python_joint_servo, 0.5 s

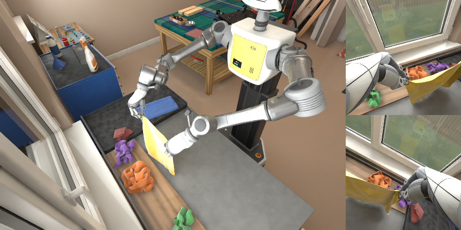R joints 58 34 -40 94 41 -82 56, 770 -122 299, 0 18 -98, 100 1 0, 0, tips 18 48 135, 26 56 136, 7 55 135, -11 51 131. L joints 95 57 -111 98 57 -22 99, 769 141 297, 1 -44 -90, -100 -1 -1, 0, tips 17 -44 135, 26 -52 135, 7 -53 136, -11 -52 131. Torso joints 792. Base. Camera 1025 611 1061, -37 -59 -72, -81 58 -7
right.servo_j([1.006, 0.598, -0.699, 1.637, 0.710, -1.432, 0.979])
right.gripper.move(0.000)
right.move_thumb(0.018, 0.048, 0.135)
right.move_index(0.026, 0.056, 0.136)
right.move_middle(0.007, 0.055, 0.135)
right.move_ring(-0.011, 0.051, 0.131)
left.servo_j([1.659, 1.001, -1.930, 1.710, 0.990, -0.390, 1.724])
left.gripper.move(0.000)
left.move_thumb(0.017, -0.044, 0.135)
left.move_index(0.026, -0.052, 0.135)
left.move_middle(0.007, -0.053, 0.136)
left.move_ring(-0.011, -0.052, 0.131)
torso.move(0.792)
base.move(0.000, 0.000, 0.000)

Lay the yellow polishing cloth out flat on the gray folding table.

right.servo_j([0.977, 0.607, -0.710, 1.690, 0.685, -1.456, 0.998])
right.move_thumb(0.021, 0.070, 0.126)
right.move_index(0.022, 0.041, 0.130)
right.move_middle(0.006, 0.048, 0.132)
right.move_ring(-0.011, 0.052, 0.131)
left.servo_j([1.613, 1.032, -1.893, 1.763, 0.902, -0.420, 1.774])
left.move_thumb(0.020, -0.066, 0.126)
left.move_index(0.021, -0.040, 0.130)
left.move_middle(0.006, -0.045, 0.132)
